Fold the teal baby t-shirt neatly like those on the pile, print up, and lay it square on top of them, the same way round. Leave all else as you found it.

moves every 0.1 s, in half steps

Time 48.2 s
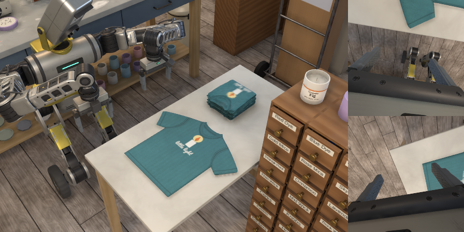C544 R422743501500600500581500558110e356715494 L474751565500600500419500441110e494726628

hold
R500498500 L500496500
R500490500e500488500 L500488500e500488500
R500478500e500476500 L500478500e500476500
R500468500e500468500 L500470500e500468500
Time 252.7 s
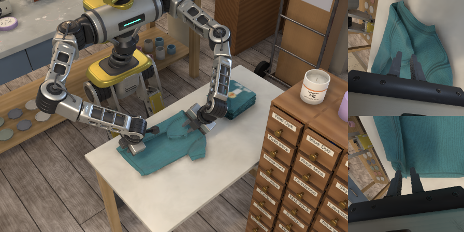C544 R447775499473588538551547428020e398693481 L504773522452581534566559454020e537701569

R506482484498500498500 L513484491496500498500
R508480483494500497500 L516482485495500493500
R512478479491500493505 L516480480493500487504
R517478474489500491500 L516478480489500485500
R517478470489500491506e502476498 L516480480489500485503
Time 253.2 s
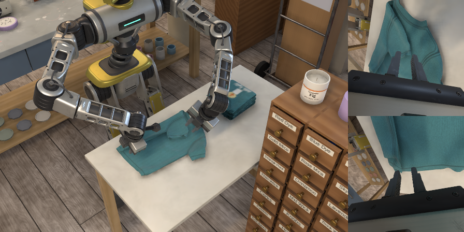C544 R450769493477592532554539425025e397690481 L508768518459587529570550450024e539696569

R521478468489500493500e504476498 L518482478489500485500
R523476468489500493503e502486500 L519480476489500485500e498468496
R521476468489500493500 L519478476489500485500
R519478468489500493500 L517480476491500487504
R521480468491500493500 L516484478491500489500
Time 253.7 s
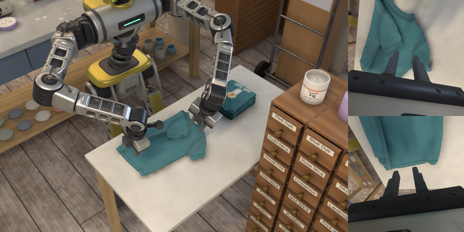C544 R456763484484596522556527422030e397685481 L513763511472594520577535446031e538688568

R521480470493500493503 L516484478491500489500
R519484476492500495500 L514484481493500489500
R514486479494500495500 L512486485495500491500
R510490485496500498500 L509490491
L502496496498500498505
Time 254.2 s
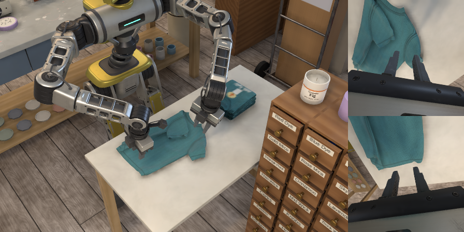C544 R460759478488598516557520420033e399684481 L517759507479597515579525444031e537685567

R500500500
L500500500500500500497
hold
hold
R500500502500500500497
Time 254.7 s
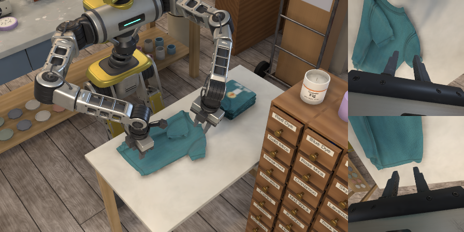C544 R460759478488598516557520420033e399684481 L517759506480597514579525444033e537685567

R495502514498500498500
R489502525496500498496
R485502533496500498500
R482504536496500498495
R480506538496500496500
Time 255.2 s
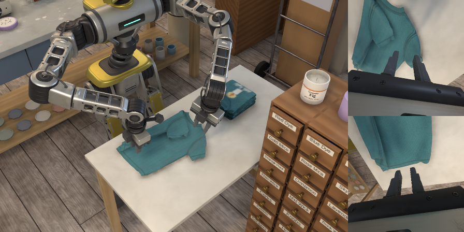C544 R457759485490599513558516420021e394683481 L517759506480597514579525444033e537685567

R480508538494500495494
R478512540494500495500
R480514540494500495495
R478516538494500497500e482500502
R478518538494500495497e483498504
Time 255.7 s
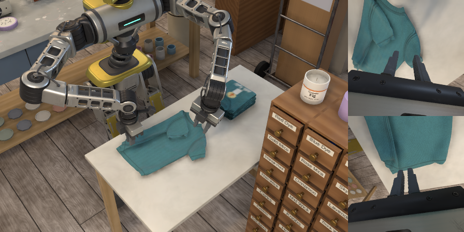C544 R451763495494600508558509419010e387684482 L517759506480597514579525444033e537684567

R480522536494500495500
R483522532492500495495
R483522530494500495500
R483526528496500498500
R483530524496500498500
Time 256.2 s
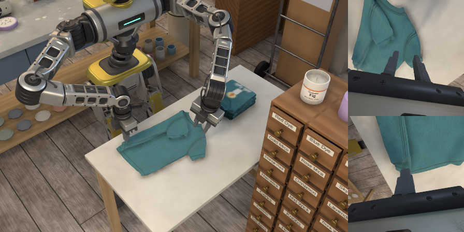C544 R446769505499600502558502419000e384686483 L517759506480597514579525444033e537684567

R486532521
R489532513498500498500
R493528509
R496524504
R498522500
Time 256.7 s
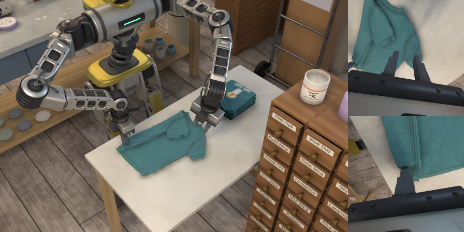C544 R443777508500600500558500419000e383691483 L517759506480597514579525444033e537684567

R498520500
R498516498
R498508496
R497502494
R497502492
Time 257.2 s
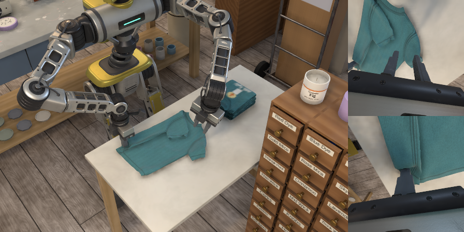C544 R443781507500600500558500419000e383692483 L517759506480597514579525444033e537684567

R497502490
R497502488
R495502487
R495500487
R497502488
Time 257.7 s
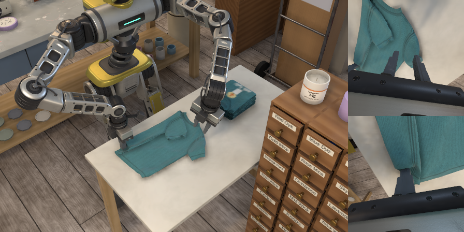C544 R442781504500600500558500419000e381692484 L517759506480597514579525444033e537684567

R497502486
R495502485
R495502485
R497500488
R497500490
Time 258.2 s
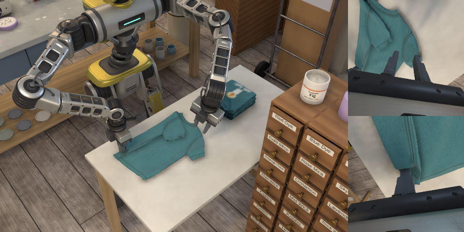C544 R441781500500600500558500419000e380691484 L517759506480597514579525444033e537684567

R497502492
R499502494
hold
hold
hold
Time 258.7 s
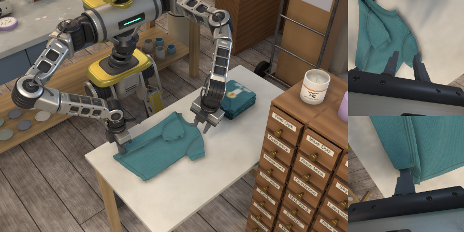C544 R441781499500600500558500419000e379691484 L517759506480597514579525444033e537684567

R498494500
R498488502498500500514
R500482500500500500507
R500478498
R500476496500500500500
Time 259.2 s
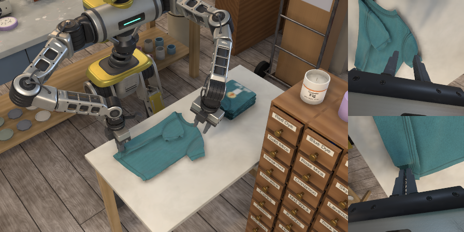C544 R440777499500600500558500419004e377690485 L517759506480597514579525444033e537684567

R501474494500498500512
R503472492502494502500
R505472492504492502509
R505474488504490502500
R504476482504492504505
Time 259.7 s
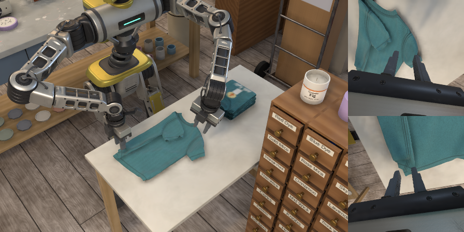C544 R441769496498600502564503423031e376687485 L517759506480597514579525444033e537684567

R504482482504494504500
R504486484502494502500
R501492492500496500500
R500498498
hold
hold
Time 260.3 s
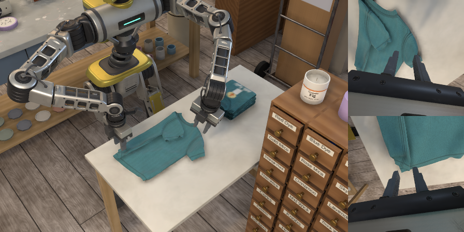C544 R442766494497600503566504425030e377685485 L517759506480597514579525444033e537684567

R507502493 L503504494
R514504481502500502505 L503508490498500498505
R521504474 L503512488498500496500
R525504470 L503512486496498496500
R530504467 L504514484496498496500
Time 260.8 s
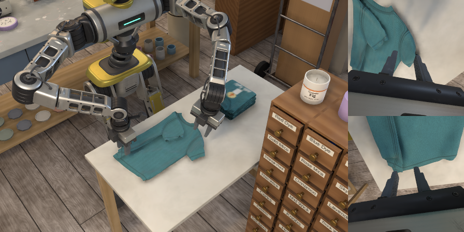C544 R446767488496600504566506425035e381686483 L517761504482598513580522444038e535686565

R532506463502500500500e537494490 L504516480496500496500
R534506461e541494490 L502516478496500496500
R536504459e539502492 L502514480496500496500
R536504459502500502500 L502514480497500494505
R536504459502500502504 L506514481497498494504
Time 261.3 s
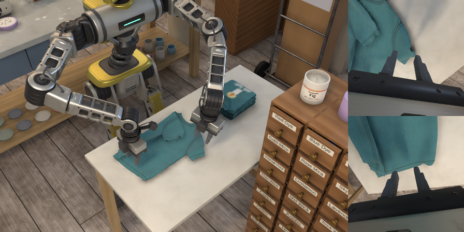C544 R456769477495600506566508425035e393686481 L518765498486599510581517444043e530689562

R534506461 L504516480496498496500
R532508463500500500500 L502516478496500496500
R530506467 L502514480496500496500
R525506470500500502500 L502512484496500496500
R521504474 L503510488
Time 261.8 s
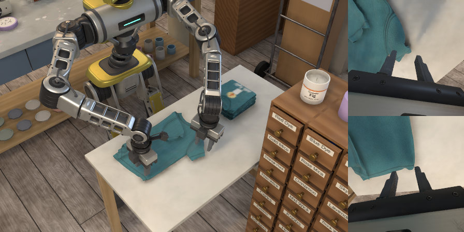C544 R464771468494600507566510425039e403688481 L519769493490599506582512444042e524693559

R516502480500500500500 L503508490498500498505
R507502489500500500503 L503506494
L500502498500500498497
R500500500500500500496
hold
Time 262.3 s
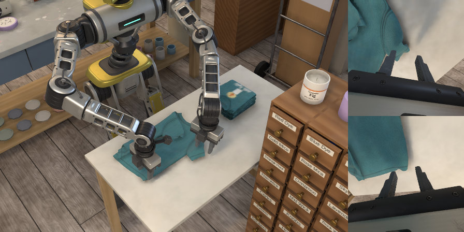C544 R466771465493599507566510425038e406689481 L519770492492599506582510444044e522695557

hold
hold
hold
R500506500 L500508498
R500512500 L500516498
R500518500 L500522500
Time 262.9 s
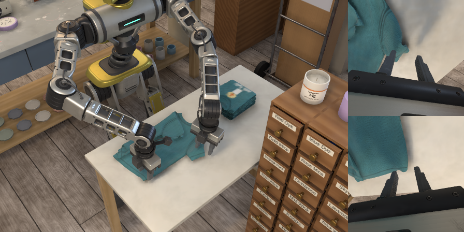C544 R466773465493600507566510425038e406690481 L520772491492599506582510444044e521696557

R500524500 L502524500
R500528502 L502526498
R500528502500500500504 L502528498
R500526502 L500528500
R500524504500500500497 L500526500
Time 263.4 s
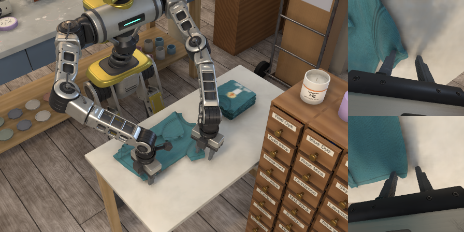C544 R466780465493599508566510425042e408694482 L520780491492599506582510444044e516702556

R500520504 L500522500
R500516502500500500495 L500516502500500500495e482512500
R498510502 L500508504500500502500
R495508506502500502496 L495506506502498502493
R495508508504500502500 L493506505504500502500
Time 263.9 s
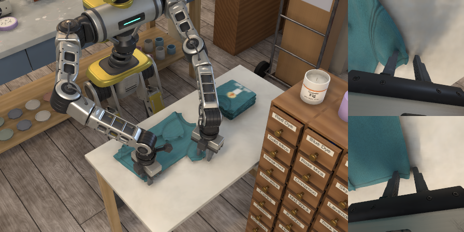C544 R466782466493600507566510425031e409695482 L520782492492599506582510444035e513704556

R493508509506500503495 L491506507504500504495
R491508511506498505500
R491508511506498505494 L491506509504500504494
R489508513506500505500 L489506509
R489508513506500505495 L491506509504500504494
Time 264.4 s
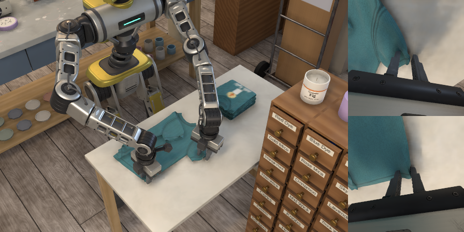C544 R466782467492599509566512426018e409695482 L519782492490599507582512444020e514704556

R489508513 L489506509503500506500
R491508511506500505494 L491506507503500506493
R489508511 L489506509506500505500
R491506509506500505496 L489506509504500504495
R489506509 L489508509504500504500
